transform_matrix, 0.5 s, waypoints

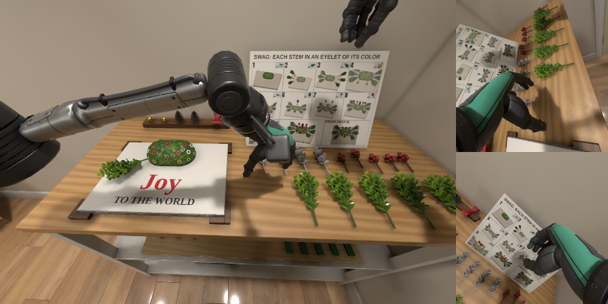R 600 -240 1121, 9 2 -100, 98 16 9, 22, tips 15 29 125, 21 65 125, 4 66 125, -12 66 122, -28 68 109. L 447 -78 896, 5 7 -100, -39 92 5, 85, tips 15 3 125, 24 -97 125, 6 -96 125, -10 -40 66, -21 -39 60. Base. Head 2 28. Camera 214 3 1168, 72 3 -69, 3 -100 -1
right matrix: -0.164 0.983 0.086 0.600 0.986 0.163 0.016 -0.240 0.002 0.088 -0.996 1.121; gripper: 0.022; thumb: 0.015 0.029 0.125; index: 0.021 0.065 0.125; middle: 0.004 0.066 0.125; ring: -0.012 0.066 0.122; little: -0.028 0.068 0.109
left matrix: -0.921 -0.387 0.045 0.447 -0.383 0.921 0.072 -0.078 -0.070 0.049 -0.996 0.896; gripper: 0.085; thumb: 0.015 0.003 0.125; index: 0.024 -0.097 0.125; middle: 0.006 -0.096 0.125; ring: -0.010 -0.040 0.066; little: -0.021 -0.039 0.060
base: 0.000 0.000 0.000
head: 0.029 0.482

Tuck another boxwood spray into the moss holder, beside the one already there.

right matrix: -0.164 0.983 0.086 0.600 0.986 0.163 0.017 -0.240 0.003 0.088 -0.996 1.121; thumb: 0.015 0.028 0.125; index: 0.021 0.065 0.126; ring: -0.012 0.065 0.122
left matrix: -0.999 -0.030 0.041 0.436 -0.030 1.000 0.007 -0.155 -0.041 0.006 -0.999 0.888; middle: 0.006 -0.097 0.125; ring: -0.010 -0.040 0.065; little: -0.022 -0.039 0.059
